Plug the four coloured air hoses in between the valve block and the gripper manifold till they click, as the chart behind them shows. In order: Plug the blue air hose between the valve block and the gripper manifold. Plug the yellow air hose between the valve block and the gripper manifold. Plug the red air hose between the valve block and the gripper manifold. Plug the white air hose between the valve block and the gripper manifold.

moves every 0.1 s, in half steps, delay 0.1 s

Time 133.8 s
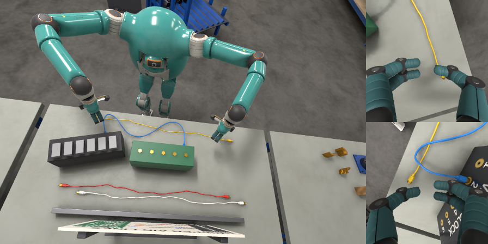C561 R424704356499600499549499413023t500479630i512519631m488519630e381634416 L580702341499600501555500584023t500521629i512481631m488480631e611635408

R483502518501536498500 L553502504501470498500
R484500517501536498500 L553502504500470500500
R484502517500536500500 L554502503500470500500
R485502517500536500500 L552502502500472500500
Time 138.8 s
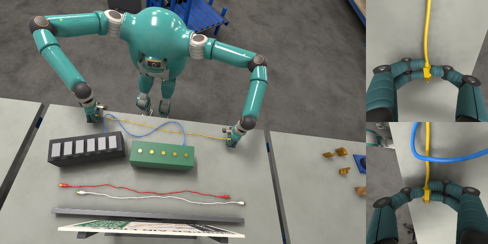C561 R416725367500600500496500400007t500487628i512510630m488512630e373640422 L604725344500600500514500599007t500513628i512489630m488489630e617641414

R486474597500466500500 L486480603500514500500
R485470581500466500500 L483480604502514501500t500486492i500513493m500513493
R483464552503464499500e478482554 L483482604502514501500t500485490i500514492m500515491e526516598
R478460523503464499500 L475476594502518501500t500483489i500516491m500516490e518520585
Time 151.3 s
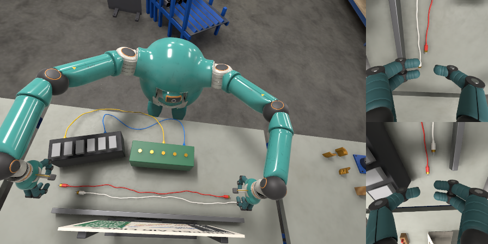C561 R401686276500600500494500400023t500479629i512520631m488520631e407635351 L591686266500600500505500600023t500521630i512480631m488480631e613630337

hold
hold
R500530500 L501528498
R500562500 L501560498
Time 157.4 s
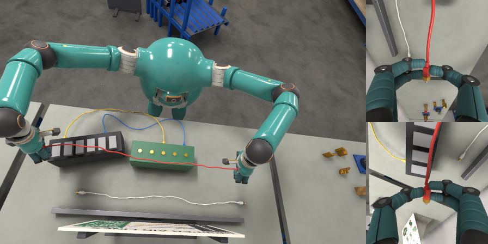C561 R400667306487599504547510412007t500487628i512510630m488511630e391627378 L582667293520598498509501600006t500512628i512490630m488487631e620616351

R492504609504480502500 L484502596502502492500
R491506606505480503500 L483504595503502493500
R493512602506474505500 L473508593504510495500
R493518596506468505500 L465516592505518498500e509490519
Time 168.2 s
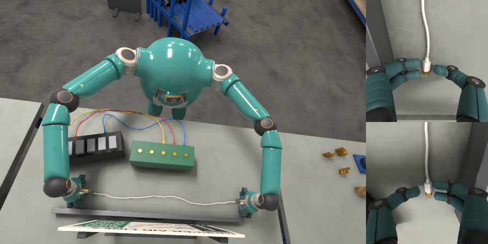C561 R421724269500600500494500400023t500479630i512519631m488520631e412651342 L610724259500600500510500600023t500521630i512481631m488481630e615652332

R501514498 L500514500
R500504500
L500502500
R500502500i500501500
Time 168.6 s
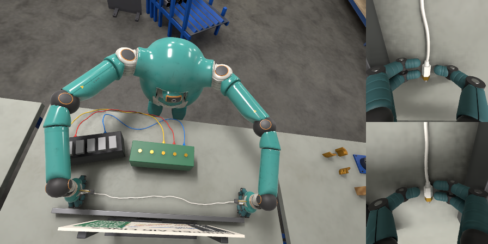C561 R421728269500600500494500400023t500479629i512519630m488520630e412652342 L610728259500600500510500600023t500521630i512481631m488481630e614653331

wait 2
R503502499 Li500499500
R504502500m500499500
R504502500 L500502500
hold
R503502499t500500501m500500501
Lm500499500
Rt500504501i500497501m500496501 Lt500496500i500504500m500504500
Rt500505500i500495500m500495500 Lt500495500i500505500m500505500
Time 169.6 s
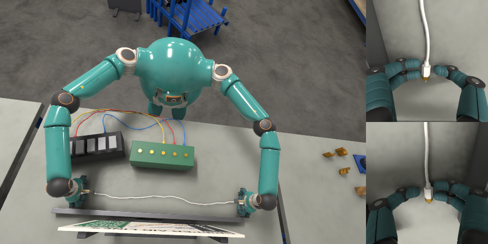C561 R421728269500600500494500400023t500479629i512519630m488519630e413652342 L610728259500600500510500600023t500521629i512480630m488481630e614653332

Rm500495500
Rt500504500i500495500m500495500 Lt500497500i500505500m500505500
Ri500495500m500495500 Lt500497500i500505500m500505500
Rt500499500i500495500m500495500 Li500505500
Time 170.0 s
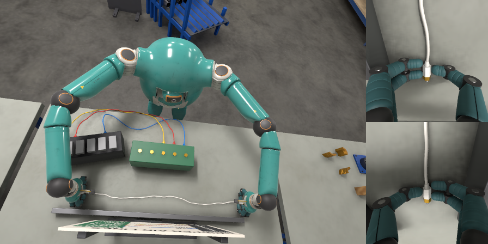C561 R421728269500600500494500400013t500484629i512515630m488514631e413652341 L610728259500600500510500600014t500516629i512485630m488486630e614653332

Rt500497500i500495500m500501500 Lt500502500i500502500m500499500
Rt500502498i500498498m500497498 Lt500495496i500504497m500505497
Rt500511494i500494496m500492496 Lt500487492i500510494m500510494
Rt500518489i500489493m500487493 Lt500482488i500514491m500515491
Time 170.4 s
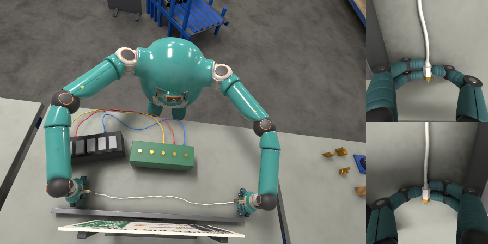C561 R421728269500600500494500400011t500483629i512510630m488512630e413652341 L610728259500600500510500600011t500516629i512488630m488487630e614653332

Rt500517490i500487493m500486493 Lt500483489i500514492m500515492
Rt500515491i500488493m500487493 Lt500484490
hold
Ri500487493m500486493 Lt500484490i500514492
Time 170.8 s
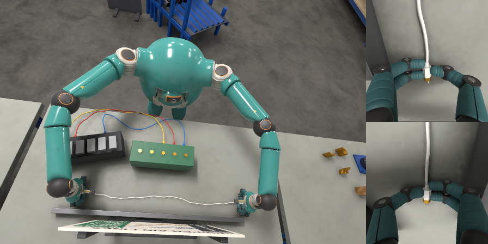C561 R421728269500600500494500400007t500487628i512510629m488512630e413652341 L610728259500600500510500600007t500513627i512489629m488489629e614653332

Rt500515491 Lm500515492
R500498500 L500498500
R500484500t500516490i500486492m500485492 L498484499
R501464498500498500500m500484491 L496464498
R503440499498492499500t500517489 L492440498499500497500
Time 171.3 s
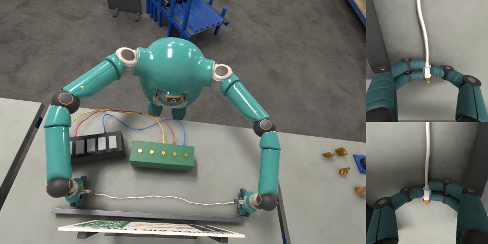C561 R421726269500600500494500400007t500487628i512510630m488512630e413652342 L610726259500600500510500600007t500513628i512489629m488489630e615653332

R501422503498486499500i500485492 L487422500500502496500
R499408513499482497500 L483410508500502496500
R498402523497480497500e480448530 L483404514501502494500e500444513
R498398532497480497500e474444538 L488398521500502491500e502440519
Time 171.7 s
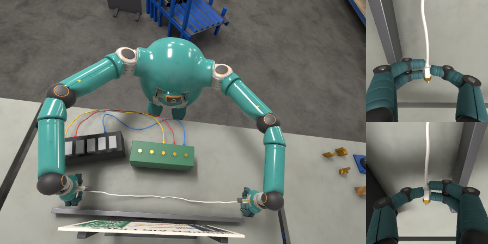C561 R422710270501600499504499400007t500487628i512510630m488512630e411645344 L607710259502600499511500599007t500513628i512489629m488489630e615645333

R497400540499480497500e475452541 L493400525500502491500e504446524
R499402541499480497500e477458540 L495404526501502494500e502450521
R501402540497482497500e481460537 L495408526501502494500
R501408551497482497500 L492412536500502491500
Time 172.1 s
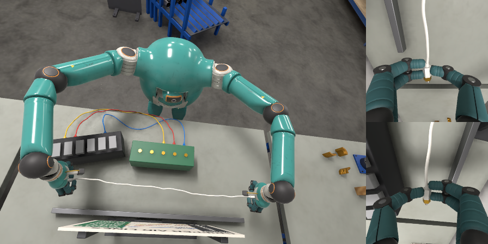C561 R421688278504600497519496402007t500487628i512510630m488511630e405633353 L605688264508600499512500599007t500513628i512489629m488489630e616632338

R499414564499480497500 L492416547500502491500
R500434581499480497500 L492434560499502493500
R500452595499480497500 L494452570499502493500
R499472603499480497500 L493474578501502494500
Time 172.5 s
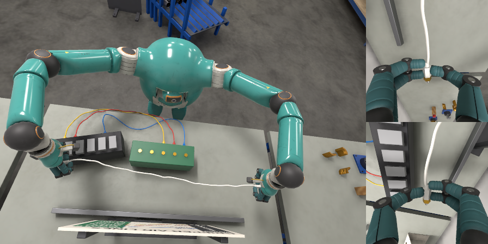C561 R421670292506600495533493406007t500487628i512510630m488512630e398627365 L604670274514599497514501599007t500513628i512489629m488489630e620623345

R498488605497480497500 L492490580502502492500
R499502603499480497500 L491498582502502492500e539494549
R501506604499480497500 L490500584499502493500e537494550
R502506606500480496500 L490500584501502494500e536500547
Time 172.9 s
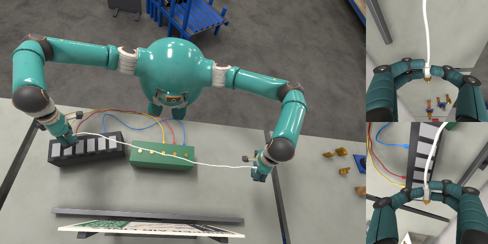C561 R421666315508599494547491412007t500487628i512510630m488512630e387630384 L602667292520598496516500599007t500513628i512489629m488489630e629621356

R501508608500480496500 L486502584501502494500e529504538
R499514603498474495500 L469510587503510495500e521502532
R500524597498468495500 L449518587506520496500
R502530573498466495500 L430524571509526500500
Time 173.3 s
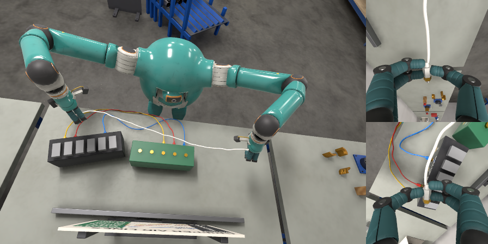C561 R421668338512599493561487422007t500487628i512510630m488512630e381636404 L598668311525597495520500598007t500513628i512489629m488489630e636621366

R502532547496466494500 L416528554510532502500
R502534519498468495500e496522527 L414534533511536501500
R503534499497470497500 L415534518511536501500
R502532490497472497500 L415534512512536503500e448478454
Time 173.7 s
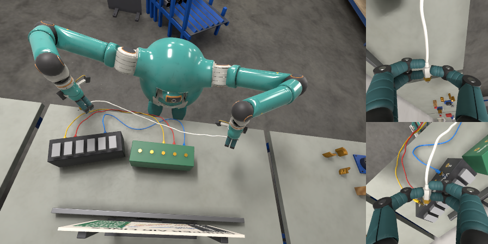C561 R422675350517598494578483440007t500487628i512510630m488512630e379642416 L581674323525597494542495591007t500513628i512489629m488489630e632619362

R502532490497474497500 L415532512510534502500
R502532492495472496500 L415530514510536502500
R502534492495472496500 L416532514510536502500
R502532492495474496500 L417530513508534502500
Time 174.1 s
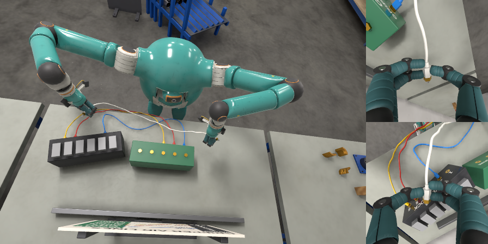C561 R422682348521598495589479459007t500487628i512510630m488512630e379643416 L563681326523597495565488575007t500513628i512489629m488489630e620615351

R502532490495474496500 L416532510508534502500e428496456
R501532489495472496500 L416532510510536502500e427500458
R500534491497472497500 L420532512510536502500e428508460
R502532492495474496500 L422534512507536503500e429514463
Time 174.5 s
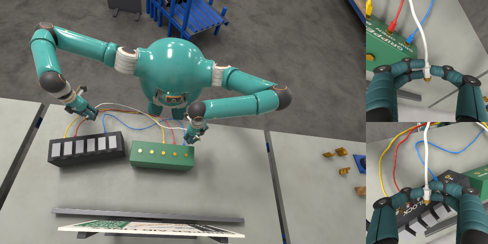C561 R423689346525597497595475479007t500487628i512510630m488512630e379643416 L544688329521598496583484554007t500513628i512489629m488489630e604615341

R502532492495474496500 L422536512508534502500e425516466
R500530491495472497500 L419530513508534502500
R500532491496472498500 L417532513508536502500
R500532491495472496500 L417532513508536502500
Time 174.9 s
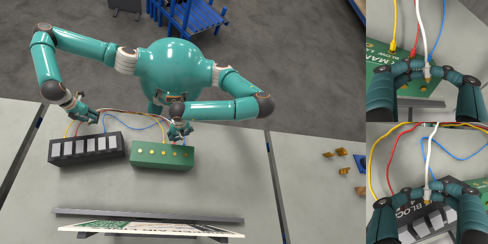C561 R423696344528596500596472500007t500487628i512510630m488512630e379642414 L526695332520598497594482529007t500513628i512489629m488489630e587618333

R502532492495474496500 L418532511510534502500e422524484
R503532493495474496500 L417532513510536502500
R503536495497474497500 L419534513507534503500
R500548496498484499500 L432544513505528503500
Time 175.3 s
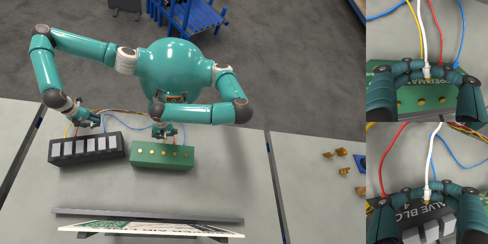C561 R424704342531595503593470521007t500487628i512510630m488512630e379641410 L508702334519598499598481501007t500513628i512490629m488488630e568624329

R499556497 L450554508504520502500
R501546498 L473552501502510501500
R501532498 L492544498
R501516498 L500524500
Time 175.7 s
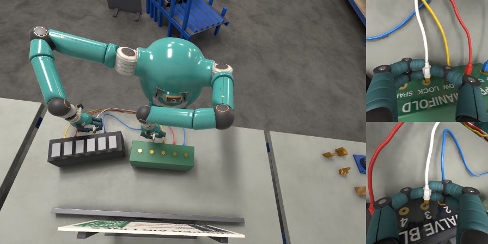C561 R424714342531595505591469528007t500487628i512510630m488512630e379641407 L496713336518598499597482485007t500513628i512490629m488488630e557633327

R500504500 L500508500
L500500500
hold
hold
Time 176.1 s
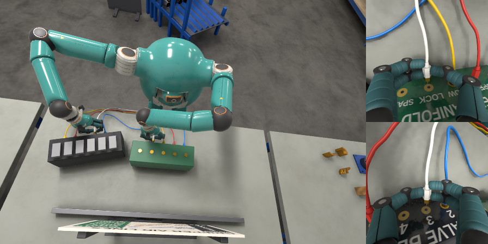C561 R424716342531595504591469528007t500487628i512510630m488512630e379641406 L496716336518598499597482485007t500513628i512490629m488488630e556635327

hold
R503502488498500499500 L501502487497502501500
R506504477 L502506477493502501500e502496501
R507504475 L502506477e502496501
R504502478500502500500 L500502480e500500500
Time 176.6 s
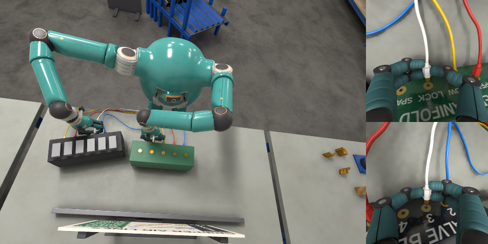C561 R424717339531595504591469528007t500487628i512510630m488512630e379641404 L497717333517598497597483485007t500513628i512490629m488488630e557635327

R504500482 L501500483
R504498482 L501500483
R506498478 L499500478
R505498476 L500500476
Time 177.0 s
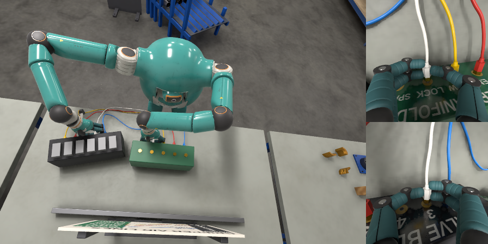C561 R425717336531595504591469527007t500487628i512510630m488512630e380640399 L497717331517598496597483484007t500513628i512489629m488488630e557635327

R504498478 L499500478
hold
R502498492 L501500494
R500498500 L501500503
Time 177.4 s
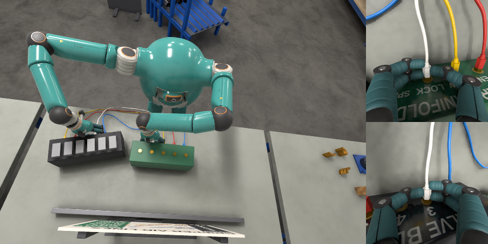C561 R425717335531595504591469527007t500487628i512510630m488512630e380640398 L496717329517598496597482484007t500513628i512489629m488489630e557635327

R500500500 L502500505
R500500500
hold
L503502503500500500500
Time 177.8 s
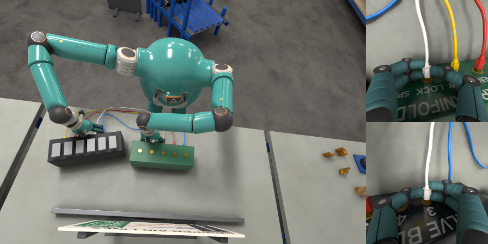C561 R425717335531595503591469527007t500487628i512510630m488512631e380640399 L497717329517598496597483485007t500513628i512489629m488488630e557635327

hold
hold
R500500504
R499500506
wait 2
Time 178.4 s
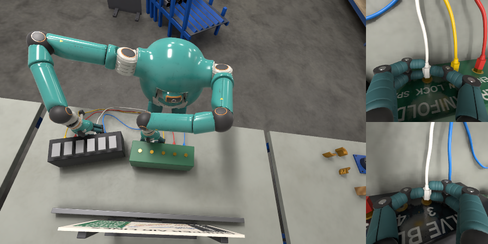C561 R425717335531595503591469527007t500487628i512510630m488512631e380640400 L497717329517598496597483485007t500513628i512489629m488488630e557635327

R500500504t500515490i500487492m500485491 Lt500486491i500513493m500514492
R501500503t500507496i500496496m500494496 L501500503t500494496i500504497m500506496
Rt500496500i500506499m500504499 Lt500504501i500495501m500496500
Rt500492502i500509500m500508500 Lt500508502i500491501m500492500
Rt500492502i500510501m500508500 Lt500508502i500491501m500492500
R499498502t500494501i500507501 L501498503
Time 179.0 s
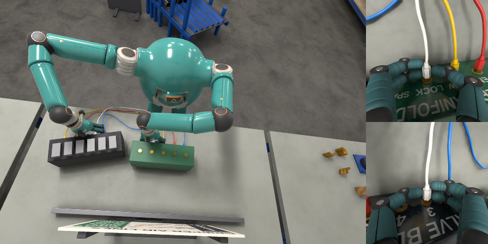C561 R425717335531595504591469527020t500481629i512517630m488518630e380640400 L497717330517598496597483485020t500519629i512483630m488482630e557635327

R496488500t500498500i500503500m500502500 L498486504t500502500i500498500m500498500
R489476504 L497472507
R481462522t500501500i500499500 L498460528
R473452540 L502448547
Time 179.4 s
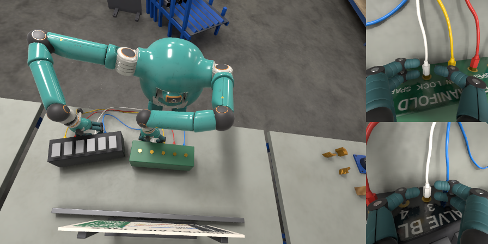C561 R424713336531595503591469527024t500479629i512520630m488520630e380640401 L496713331517599496597483485024t500521629i512480630m488480630e557633327

R470440552e496522571 L507432556e507448519
R470428556e498528572 L514424555e516442523
R476420553e501526560 L529418546e532444521
R484416550e502520543 L544416538e548450520
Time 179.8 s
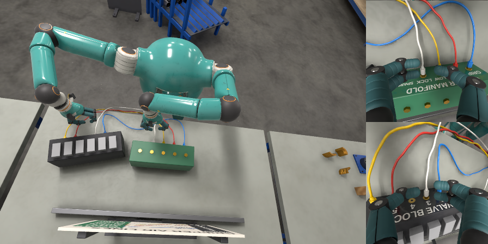C561 R417699348531595503591469527023t500479629i512519630m488520630e379644416 L499698343517599495597483485024t500521629i512480630m488480630e559623331

R490412546 L549418533e552452522
R492418542 L543426531
R491436533 L533440524
R494456522 L523458517
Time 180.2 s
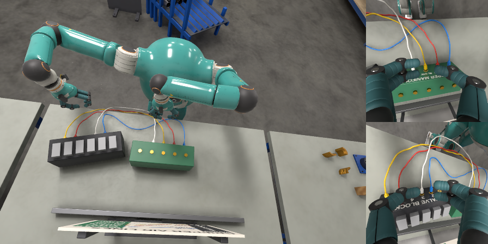C561 R414680358531595503591470527023t500479629i512519630m488520630e380648425 L509679351516599495597483485024t500521629i512480630m488480630e572611337

R498478508 L512480508
L504494502
R500500500
hold
